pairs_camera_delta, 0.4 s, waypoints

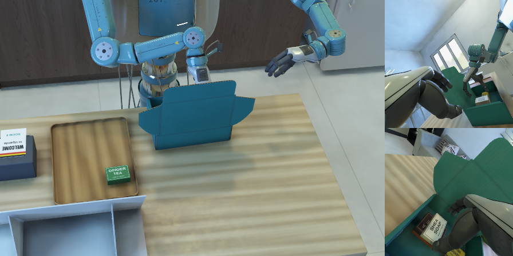R 37 -74 1880, -4 68 73, 22 72 -66, 77, tips 15 1 124, 21 93 125, 4 93 125. L 257 -178 1846, -71 61 35, 50 9 86, 47, tips 15 -15 125, 21 -78 126, 4 -78 125. Base. Camera 2222, 5 -68 -73

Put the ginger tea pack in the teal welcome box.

R: position x=-161 y=+6 z=-40 rotation rx=+1.4 ry=+4.7 rz=-4.3 grip=-1 thumb thumb_x=+0 thumb_y=+0 thumb_z=+0 index index_x=+0 index_y=+0 index_z=+0 middle middle_x=+0 middle_y=+0 middle_z=+0 | L: position x=+0 y=+0 z=+0 grip=-1 thumb thumb_x=+0 thumb_y=+0 thumb_z=+0 index index_x=+0 index_y=+0 index_z=+0 | base forward=+0 left=+0 turn_left=+0.0
